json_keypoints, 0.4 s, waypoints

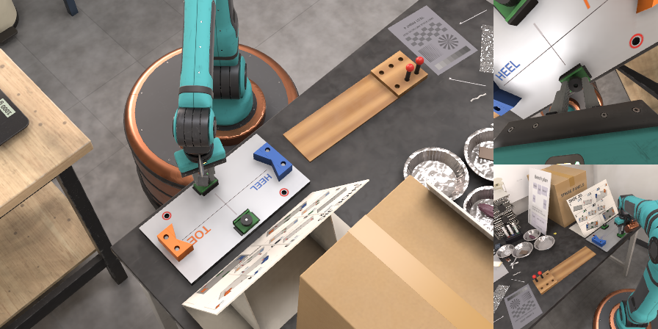R 289 -419 52, 0 0 -100, -61 -79 0, 25. Camera 861 -1051 1528, -29 42 -86, 85 52 -4
{"arm": {"points": [288.4, -418.7, 171.7, 302.2, -401.0, 51.7, 274.9, -436.7, 51.7]}}

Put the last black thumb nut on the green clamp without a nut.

{"arm": {"points": [288.3, -418.8, 171.0, 294.1, -410.8, 51.0, 281.5, -426.3, 51.0]}}
